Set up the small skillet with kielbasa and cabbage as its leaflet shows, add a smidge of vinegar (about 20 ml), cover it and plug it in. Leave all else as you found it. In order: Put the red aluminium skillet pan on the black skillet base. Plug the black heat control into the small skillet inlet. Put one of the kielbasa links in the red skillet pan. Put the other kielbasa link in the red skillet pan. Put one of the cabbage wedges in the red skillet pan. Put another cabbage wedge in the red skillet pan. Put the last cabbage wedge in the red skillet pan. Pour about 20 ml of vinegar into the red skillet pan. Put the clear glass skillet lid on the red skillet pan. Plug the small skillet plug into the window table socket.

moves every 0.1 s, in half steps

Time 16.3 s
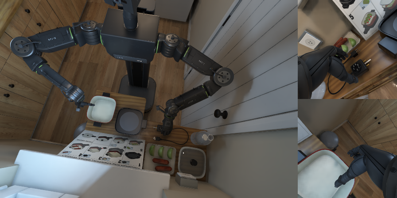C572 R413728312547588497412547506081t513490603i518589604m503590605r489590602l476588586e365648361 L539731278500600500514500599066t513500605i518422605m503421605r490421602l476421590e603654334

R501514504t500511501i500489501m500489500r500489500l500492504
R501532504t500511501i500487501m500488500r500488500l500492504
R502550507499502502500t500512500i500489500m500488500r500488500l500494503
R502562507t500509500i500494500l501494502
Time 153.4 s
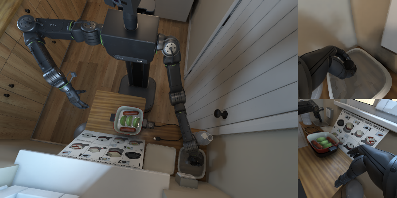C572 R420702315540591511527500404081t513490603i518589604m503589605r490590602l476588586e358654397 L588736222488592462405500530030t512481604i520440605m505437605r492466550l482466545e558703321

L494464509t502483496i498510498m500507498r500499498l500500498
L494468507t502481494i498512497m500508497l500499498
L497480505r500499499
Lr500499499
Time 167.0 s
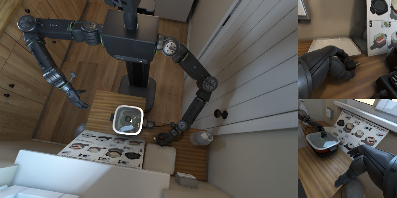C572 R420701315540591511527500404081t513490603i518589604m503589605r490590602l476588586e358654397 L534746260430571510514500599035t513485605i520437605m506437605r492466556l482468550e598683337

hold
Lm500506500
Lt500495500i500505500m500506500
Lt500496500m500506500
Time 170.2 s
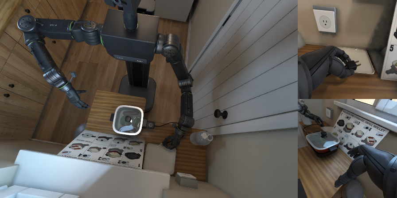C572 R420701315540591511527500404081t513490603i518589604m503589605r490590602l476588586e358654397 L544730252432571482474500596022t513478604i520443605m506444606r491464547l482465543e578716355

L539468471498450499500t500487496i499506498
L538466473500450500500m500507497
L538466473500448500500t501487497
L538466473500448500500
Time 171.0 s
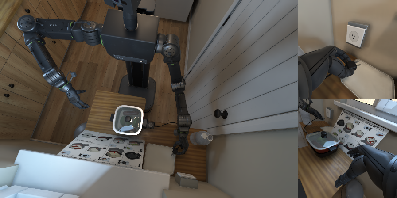C572 R420701315540591511527500404081t513490603i518589604m503589605r490590602l476588586e358654397 L557719241453571447426500567021t512478604i519444605m506444605r491464547l482465543e565720349

L533468471500448500500
L533468471500448500500
L533468471500450500500
L531468469501450498500
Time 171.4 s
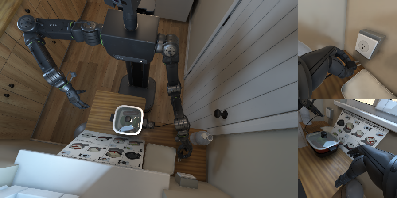C572 R420702315540591511527500404081t513490603i518589604m503589605r490590602l476588586e358654397 L563714235469570436410500543021t512478604i519444605m506444605r491464547l482465543e557719341

L530470467501454498500
L526472464501458498500
L519478460500468500500
L511484458500478500500
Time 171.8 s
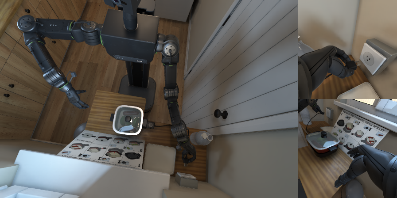C572 R420702315540591511527500404081t513490603i518589604m503589605r490590602l476588586e358654397 L568710230484571431403500522021t512478604i519444605m506444605r491464547l482465543e551715332

L504490462
L500496469
hold
Lt502489497i500504499m499505498
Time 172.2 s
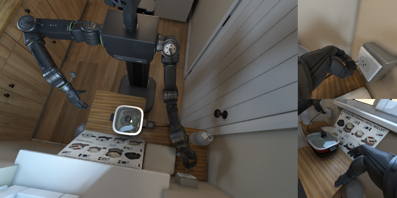C572 R420702315540591511527500404081t513490603i518589604m503589605r490590602l476588586e358654397 L569709223489571430401500515021t512478604i519444605m506444605r491464547l482465543e549711327

Lt502491498i500503500m499504499
hold
hold
Li500504499
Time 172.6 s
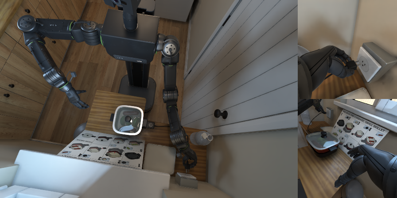C572 R420701315540591511527500404081t513490603i518589604m503589605r490590602l476588586e358654397 L569709223489571430401500515022t513478604i519443605m505444605r491464547l482465543e548711327

hold
L502498501
L504498501
hold
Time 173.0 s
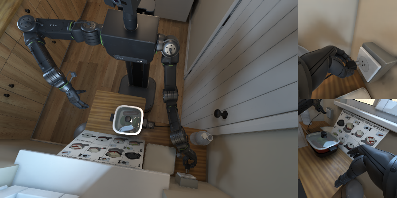C572 R420702315540591511527500404081t513490603i518589604m503589605r490590602l476588586e358654397 L569709223489571430401500515022t513478604i520443605m505444605r491464547l482465543e549711326

hold
hold
hold
L500500500503500497500t500488497i499505499m500506498
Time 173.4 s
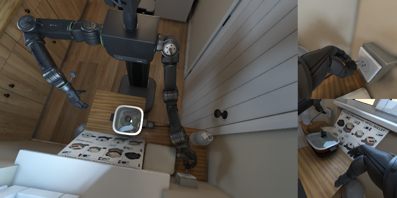C572 R420702315540591511527500404081t513490603i518589604m503589605r490590602l476588586e358654397 L569709223489571430401500515022t513478604i520443605m505444605r491464547l482465543e549711326

L499500498508500494500
L497498495510502492500t501487497i499506499m500507498
L497498495510502492500
hold
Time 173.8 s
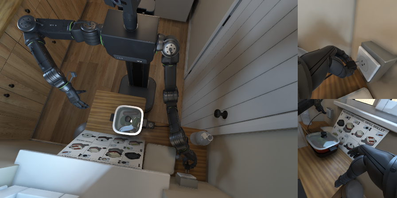C572 R420702315540591511527500404081t513490603i518589604m503589605r490590602l476588586e358654397 L568709222491574434401503516021t513478604i519443605m506444606r491464547l482465543e548709325

hold
L499500502502500499500
hold
hold
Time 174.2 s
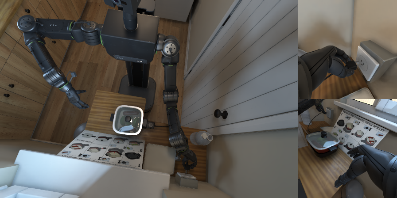C572 R420701315540591511527500404081t513490603i518589604m503589605r490590602l476588586e358654397 L568709222492576435401504516021t513478605i519443605m506444606r491464547l482465543e548709324

L501498502
L499498502
L498498501
L496498501
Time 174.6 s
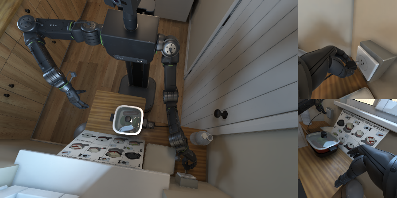C572 R420702315540591511527500404081t513490603i518589604m503589605r490590602l476588586e358654397 L568709222493576435401504516021t513478605i519443605m506444606r491464547l482465543e548708324

hold
hold
hold
hold
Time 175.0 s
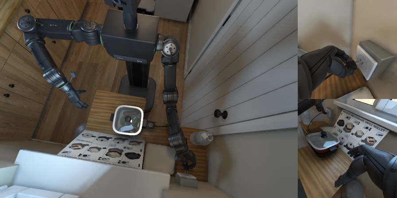C572 R420702315540591511527500404081t513490603i518589604m503589605r490590602l476588586e358654397 L567709222493576435401504516021t513478605i519443605m506444606r491464547l482465543e548708324

L502498501
L502500499
L501500496
L502498494
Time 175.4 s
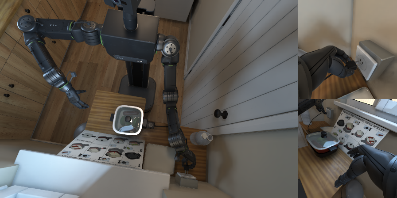C572 R420702315540591511527500404081t513490603i518589604m503589605r490590602l476588586e358654397 L567709221493576435401504516021t513478605i519443605m506444606r491464547l482465543e548708324

L500498494
L500498494
L500500494
L500500494
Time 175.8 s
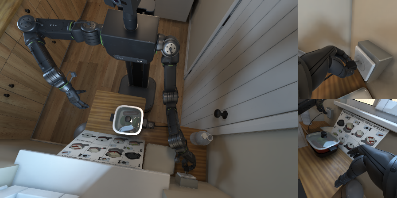C572 R420702315540591511527500404081t513490603i518589604m503589605r490590602l476588586e358654397 L567709220493576435401504516021t513478605i519443605m506444606r491464547l482465543e548707323

L500498494
L500498494
L500500494t501486496i500507498m499508497
Lt501485496i500508498
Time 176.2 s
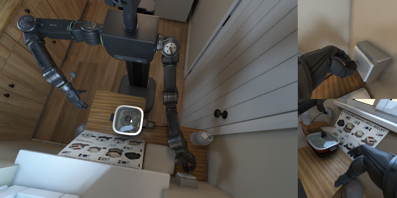C572 R420701315540591511527500404081t513490603i518589604m503589605r490590602l476588586e358654397 L567709219493576435401504516021t513477605i519443605m506444606r491464547l482465543e547706322

Lt501483495m499509497
Lt501482494i499509497
hold
hold
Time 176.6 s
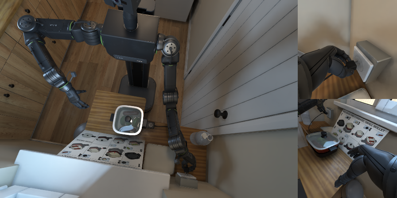C572 R420701315540591511527500404081t513490603i518589604m503589605r490590602l476588586e358654397 L567709219493576435401504516021t512477604i520444605m505444606r491464547l482465543e547706322

L499500498t503472488i499515495m500515493
L499500496t506460478i498522491m499522489
L498500491t506459476m499522488
L497502489t506459476i496523490m497523488
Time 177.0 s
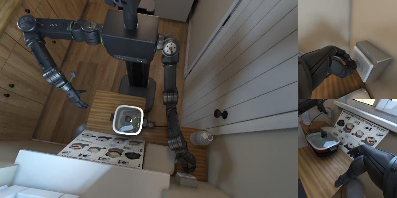C572 R420701315540591511527500404081t513490603i518589604m503589605r490590602l476588586e358654397 L567709218493576435401504516019t513476604i523444605m508444605r491464547l482465543e547706321

L493502486i494522491
L492502483
L491502481
L493504481
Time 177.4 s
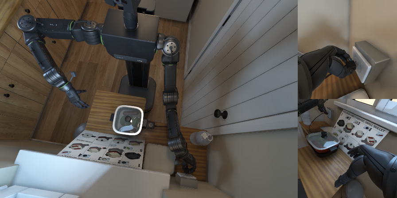C572 R420701316540591511527500404081t513490603i518589604m503589605r490590602l476588586e358654397 L567709217493576435401504516019t511476604i523444605m507444605r491464547l482465543e547704320

L493504480t509459476i494524490
L494506476
L493506473t508459475i494522491
L491506471i491520492
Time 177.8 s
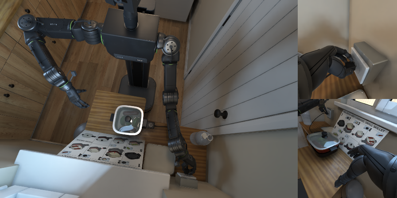C572 R420701316540591511527500404081t513490603i518589604m503589605r490590602l476588586e358654397 L567708216493576435401504515017t509476604i527448604m506444605r491464547l482465543e546703319

L491512471
L491514471
L491516471
hold
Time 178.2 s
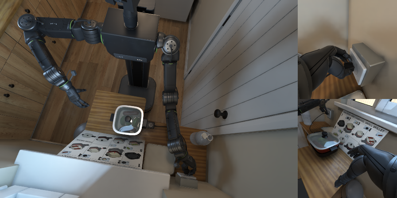C572 R420701317540591511527499404081t513490603i518589604m503589605r490590602l476588586e358654397 L566708215494575434401504515017t505475603i523447604m506444606r491464547l482465543e546702317

hold
hold
L494516478t510467486i496514495m498518492
L494514482t503488497i498505499m499507498
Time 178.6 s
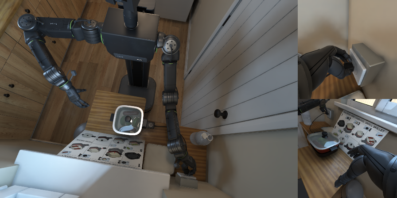C572 R420701317540591511527499404081t513490603i518589604m503589605r490590602l476588586e358654397 L566708215494575434401505514018t504476603i522447604m506444606r491464547l482465543e546701317

L499510489t500501500i500499500m501500500
L501506498t501501500i501498500m501499500e511508507
L504506509499498502500t501501500i501497501m501498500e509514513
L504506522497490503500t501501500i502496501m500498500e504520518
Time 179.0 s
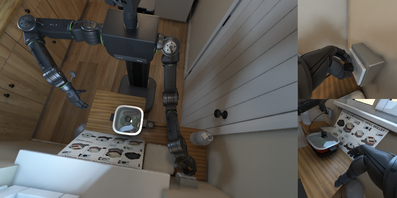C572 R420701316540591511527500404081t513490603i518589604m503589605r490590602l476588586e358654397 L566708214493575434401505515022t504478603i522447603m507441606r491464547l482465543e547703318

L505510535492482506500t502506500i501493501m500495499r500501501l500501501
L505512543492476508500t505505501i499491502m499496499r500500503l500500502
L504512540492476506500t506503501i498492501m499498499r500501503l500501503
L502508532493480504500t506500501i497496501m499501500r501503504
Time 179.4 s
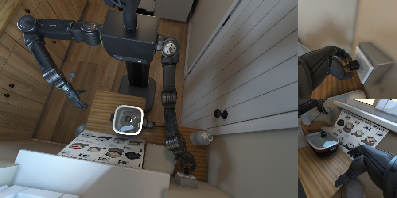C572 R419702315540591511527500404081t513490603i518589604m503589605r490590602l476588586e358655397 L567709219497572431400502506033t507483604i523438605m506437605r491465549l481465544e545707322

L501506519495486503500i498501500r501502504l501502504
Li498504500m500502500r500501503
Lt501499500m500501500r500499503l501501503
Lr500500502
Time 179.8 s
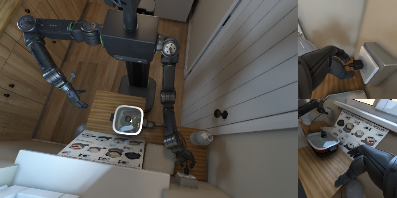C572 R420701315540591511527500404081t513490603i518589604m503589605r490590602l476588586e358655397 L567710222502571429400500498031t512482604i520439605m506439605r492467553l482467549e544708323

Lt501500500l500500501
Lt501500500r500500501
Lt501495500i500504500m500505500
hold
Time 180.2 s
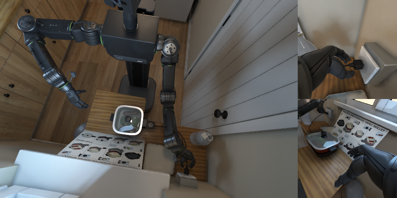C572 R420701315540591511527500404081t513490603i518589604m503589605r490590602l476588586e358655397 L567710222502571429400500498029t513481604i520440605m506440605r492467555l482467550e544708323

Li500505500m500505500
Lt500496500i500505500m500505500
Lt500496500i500505500m500505500
Li500505500m500505500
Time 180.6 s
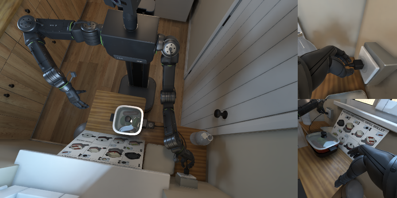C572 R420701315540591511527500404081t513490603i518589604m503589605r490590602l476588586e358655397 L567710222502571429400500498016t513476604i520447605m506447605r492466556l482467550e544708323

Lt500496500i500505500m500505500
Lt500496500i500504500m500504500
Lt499496500i500501500
Lt500496499i500503499m500502499
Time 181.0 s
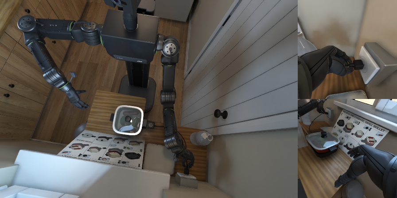C572 R420701315540591511527500404081t513490603i518589604m503589605r490590602l476588586e358655397 L567710222502571429400500498008t513471604i520450606m506452605r492466556l482467550e544708323

Lt501486494i499509496m499507496r500500498l500500499
Lt503478490i498513495m499510494l500500498
L502498501t503477489i497514495m499511495r500500497l501500498
L501496498t504473486i496517493m499511494l501500498
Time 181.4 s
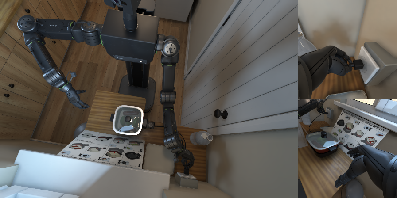C572 R420702315540591511527500404081t513490603i518589604m503589605r490590602l476588586e358655397 L567710222502571429400500498001t512467603i520451605m505457603r492466553l482467548e544708323

L500498494r500500498l501500498
L499498489t504479491i498514495m499507497r500500498l500500498
L498498485t503484493i500511496m498504499r500500498l500500498
L497500481t503485494m499502500r500500498l500500498
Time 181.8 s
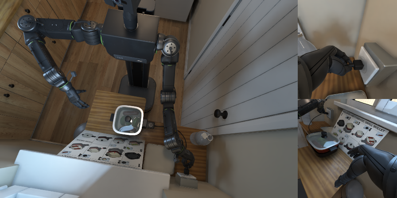C572 R420701316540591511527500404081t513490603i518589604m503589605r490590602l476588586e358655397 L567710222502571429400500497000t512467603i519452606m505459602r492467551l483467546e544707322

L496500478t503488496i499510497m500502500r500500498
L495500474t503492498i499508498m501500501r500500498l500499498
L495500472t502494499i499507498m500499501
L494500469t502496499i500505498r499499499
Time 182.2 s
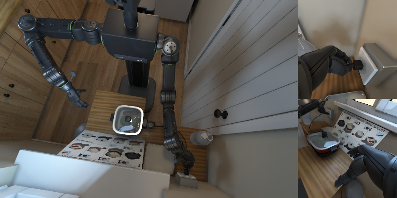C572 R420701316540591511527500404081t513490603i518589604m503589605r490590602l476588586e358655397 L568710221503571430400500496000t510469604i519452606m505459603r492467549l482466544e543706321

L493502465t503496499i500504499m500498502r499498500l500499501
L491502462t503497499m501497502r499498501
L498506491500500500500t503498500i500503500m501496503r500499502l500500502 B500500500
Lr500500503l500501502
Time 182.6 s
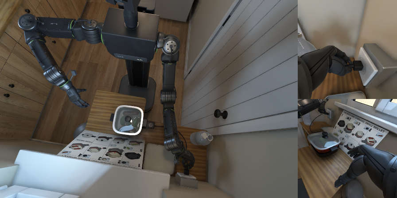C572 R420701317540591511527499404081t513490603i518589604m503589605r490590602l476588586e358654397 L568710221503571430400500496001t510470604i519453606m505460602r491465549l482466545e543705320

L500506492l500501502
Lt502497499l500501502
hold
hold
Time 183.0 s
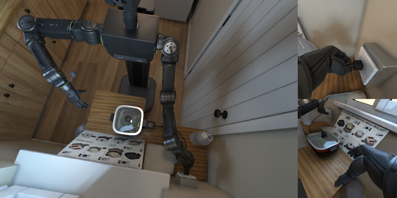C572 R420701316540591511527500404081t513490603i518589604m503589605r490590602l476588586e358654397 L568710221503571430400500496002t511470604i519452606m505458604r491465552l482467547e543706321

Lr500501501
L501502498500500500500t502497500
hold
Lr500500501l500500501
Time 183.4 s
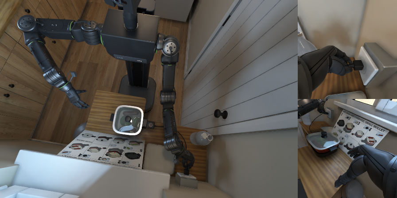C572 R420701315540591511527500404081t513490603i518589604m503589605r490590602l476588586e358654397 L568710221504571430400500495003t511470605i520452606m505457605r491466553l482467547e543707321

hold
L502500501
hold
hold
